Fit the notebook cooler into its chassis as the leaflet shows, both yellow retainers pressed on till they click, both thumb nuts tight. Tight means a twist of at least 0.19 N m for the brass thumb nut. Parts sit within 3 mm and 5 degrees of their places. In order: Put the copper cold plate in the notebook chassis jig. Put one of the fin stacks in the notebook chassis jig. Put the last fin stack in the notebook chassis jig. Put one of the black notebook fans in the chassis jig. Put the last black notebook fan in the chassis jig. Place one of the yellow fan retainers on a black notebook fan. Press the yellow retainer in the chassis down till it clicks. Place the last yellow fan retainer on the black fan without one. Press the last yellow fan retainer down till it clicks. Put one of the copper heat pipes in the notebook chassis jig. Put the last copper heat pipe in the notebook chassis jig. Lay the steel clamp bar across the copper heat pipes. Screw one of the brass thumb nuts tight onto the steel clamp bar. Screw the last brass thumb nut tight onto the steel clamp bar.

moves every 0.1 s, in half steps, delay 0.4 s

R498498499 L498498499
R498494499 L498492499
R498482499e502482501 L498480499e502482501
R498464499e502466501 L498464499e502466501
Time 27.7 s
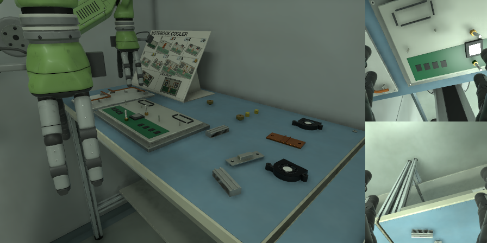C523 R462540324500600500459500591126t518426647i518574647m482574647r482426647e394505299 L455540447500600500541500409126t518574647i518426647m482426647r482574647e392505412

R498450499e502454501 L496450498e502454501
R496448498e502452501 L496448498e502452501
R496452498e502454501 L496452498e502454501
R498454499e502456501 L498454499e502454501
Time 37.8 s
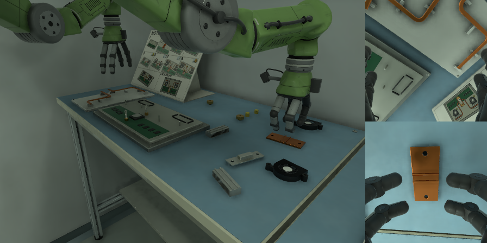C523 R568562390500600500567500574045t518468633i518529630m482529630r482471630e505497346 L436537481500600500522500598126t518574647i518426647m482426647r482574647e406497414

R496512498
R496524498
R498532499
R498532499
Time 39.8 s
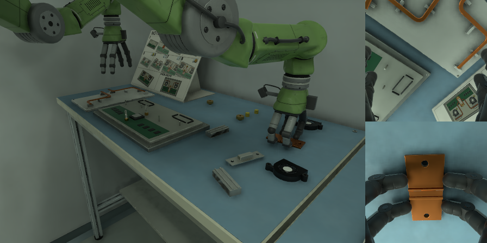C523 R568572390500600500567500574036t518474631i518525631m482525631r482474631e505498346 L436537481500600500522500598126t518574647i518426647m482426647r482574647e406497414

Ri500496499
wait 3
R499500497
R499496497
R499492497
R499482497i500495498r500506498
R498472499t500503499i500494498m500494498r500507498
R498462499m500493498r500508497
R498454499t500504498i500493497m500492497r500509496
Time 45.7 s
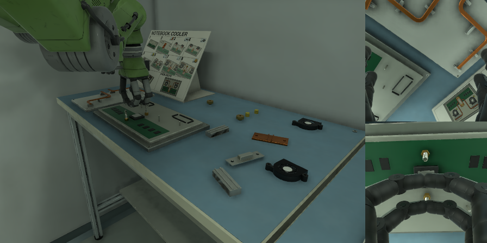C523 R463557422499600499435500576000t518493630i518504631m482506631r482495631e461504346 L436537481500600500522500598126t518574647i518426647m482426647r482574647e406498414

R575480474500526500500t500484500i500521501m500520501r500480501
R585488469501530498500t500492500
R590492469501532498500
R590496467498532499500i500502500
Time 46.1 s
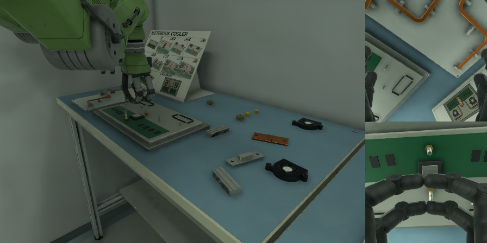C523 R466554421499600499438500579005t518488630i518508629m482509629r482491629e462503346 L436537481500600500522500598126t518574647i518426647m482426647r482574647e406498414

R592498468498532499500
R590498469501532498500
R590498469501532498500
R590498469499532497500
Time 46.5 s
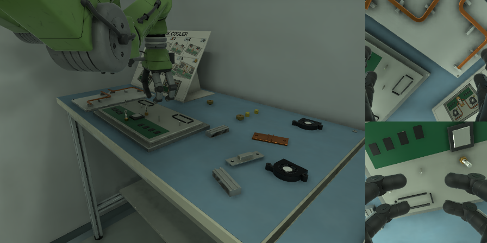C523 R484551416499600500456500590041t518472631i518528630m482528630r482472630e467503342 L436537481500600500522500598126t518574647i518426647m482426647r482574647e406498414

R592500470499532497500
R592500470501532498500
R590498467501532498500
R590496467501532498500
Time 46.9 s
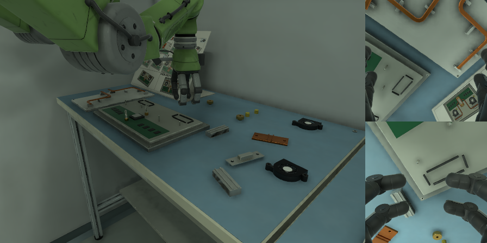C523 R503550410499600500479500598042t518471631i518529630m482529630r482471630e472503341 L436537481500600500522500598126t518574647i518426647m482426647r482574647e406498414

R588498468499532497500
R590500469499532497500
R590504469501532498500
R587510470501532498500
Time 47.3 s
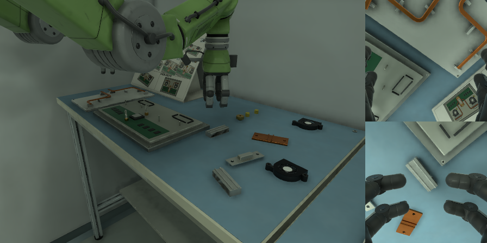C523 R521551404499600500500500600042t518471631i518529630m482529630r482471630e479503342 L436537481500600500522500598126t518574647i518426647m482426647r482574647e406498414

R579518473501528498500
R569526476501524498500
R545536482501516498500
R524540491501510498500
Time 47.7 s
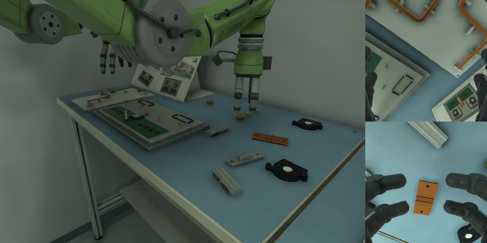C523 R543551397500600500526500596042t518471631i518529630m482529630r482471630e489501343 L436537481500600500522500598126t518574647i518426647m482426647r482574647e406498414

R506532496
R499520497
R496510498
hold
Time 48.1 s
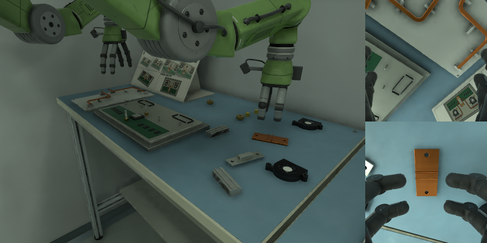C523 R558557393499600500543500590041t518471631i518529630m482529630r482471630e497499344 L436537481500600500522500598126t518574647i518426647m482426647r482574647e406498414

hold
hold
hold
hold
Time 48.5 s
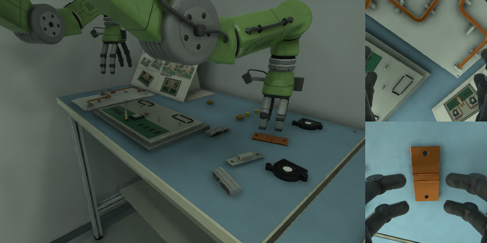C523 R559562392500600500545500589041t518471631i518529630m482529630r482471630e498501344 L436537481500600500522500598126t518574647i518426647m482426647r482574647e406498414

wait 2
R498504499t500497499i500503500m500503500r500498500
R498512499
R499524497
R499532497t500499500
R497532497
R498526499
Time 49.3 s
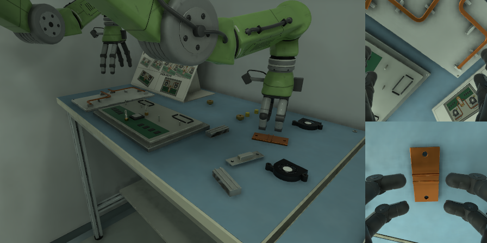C523 R558562392500600500545500589042t518471631i518529630m482529630r482471630e497501344 L436537481500600500522500598126t518574647i518426647m482426647r482574647e406498414

R498520499
R499512497500498500500
R499504497
hold
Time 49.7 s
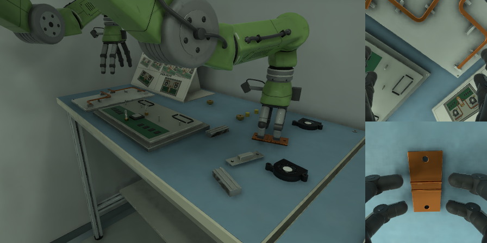C523 R558569392500600500545500590047t518468630i518532630m482531630r482469630e498502344 L436537481500600500522500598126t518574647i518426647m482426647r482574647e406498414

hold
Rt500504500i500495500m500495500r500505500
hold
Rt500505500
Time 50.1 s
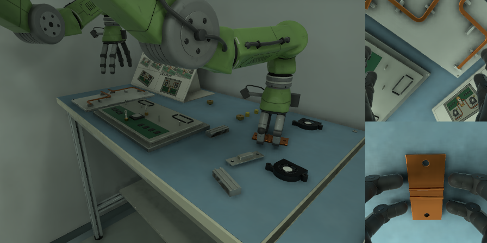C523 R558572392500600500544500590047t518468630i518532630m482531630r482469630e498502345 L436537481500600500522500598126t518574647i518426647m482426647r482574647e406498414

Rt500505500i500495500m500495500r500505500
Ri500495500m500495500r500505500
Rt500503500r500501500
Rt500499499i500498499m500498499r500502499
Rt500501498i500495498m500495498r500505498
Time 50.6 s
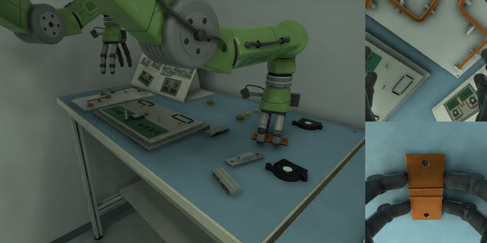C523 R558572392500600500544500590038t518473630i518527630m482527630r482474630e498502345 L436537481500600500522500598126t518574647i518426647m482426647r482574647e406498414

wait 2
Ri500495498m500495498r500506498
Rt500503500i500494498m500494498r500507498
Rt500503499i500493497m500493497r500508497
Rt500504499i500492497m500492497r500509497
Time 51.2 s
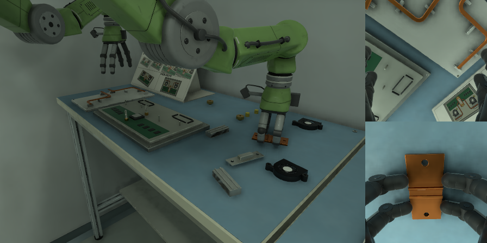C523 R558572392500600500544500590034t518475630i518524630m482524630r482475630e498502345 L436537481500600500522500598126t518574647i518426647m482426647r482574647e406498414

R499498497i500491496m500491496r500510496
R499494497t500505498i500490496m500490496r500511496
R499486497
R500476500t500506497i500489495m500489495r500513495
R498468499t500507497i500488495m500488495
R499460497r500513494
R499452497
R498446499
R498450499
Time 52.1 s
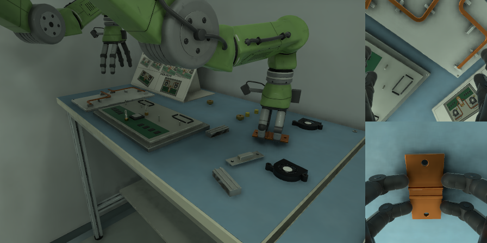C523 R558569392500600500544500590034t518474630i518524630m482524630r482475630e498502344 L436537481500600500522500598126t518574647i518426647m482426647r482574647e406498414

R500462500
R499480497
R499490497
hold
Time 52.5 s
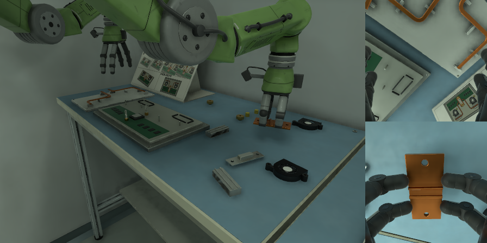C523 R558559392500600500544499590034t518474630i518524630m482524630r482475630e497501344 L436537481500600500522500598126t518574647i518426647m482426647r482574647e406498414

hold
R488498502500496500500
R475498507500492500500
R453496512500484500500
R433494519500478500500
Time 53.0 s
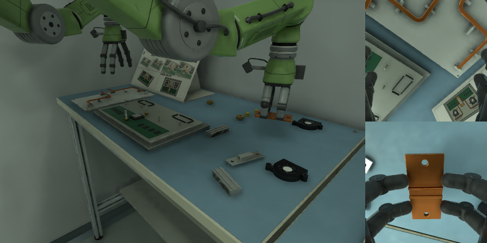C523 R558555392500600500544500590034t518474630i518524630m482524630r482475630e498499344 L436537481500600500522500598126t518574647i518426647m482426647r482574647e406498414

R415496524500472500500
R407494527500468500500
R405496528500466500500
R405496528499466502500
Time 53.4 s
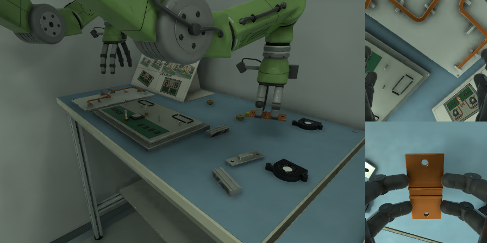C523 R553555394500600500538500592034t518474630i518524630m482524630r482475630e494500344 L436537481500600500522500598126t518574647i518426647m482426647r482574647e406498414

R405496528499468502500
R405496528499468502500
R403496528499466502500
R403496528499466502500
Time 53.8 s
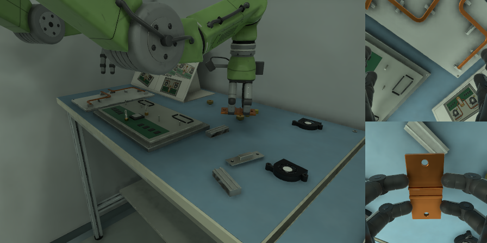C523 R534554400501600500516500599034t518474630i518524630m482524630r482475630e484504342 L436537481500600500522500598126t518574647i518426647m482426647r482574647e406498414

R405494528499466502500
R406496527499466502500
R405494528501466503500
R405496528501468503500
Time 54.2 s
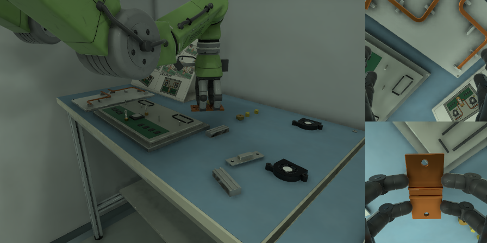C523 R514554406500600499491501600034t518474630i518524630m482524630r482475630e475505341 L436537481500600500522500598126t518574647i518426647m482426647r482574647e406498414

R406496527501468503500
R406498525500466500500
R411498525500468500500
R420502524501472503500
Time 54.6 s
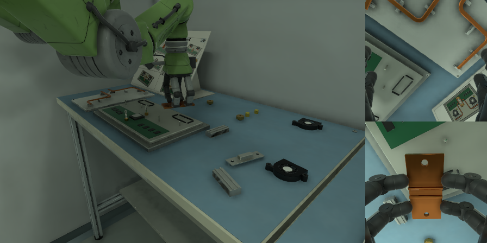C523 R493553413500600499466501594034t518474630i518524630m482524630r482475630e469506342 L436537481500600500522500598126t518574647i518426647m482426647r482574647e406498414

R437506519501478503500
R454512511501484503500
R476516505502492501500
R494516499
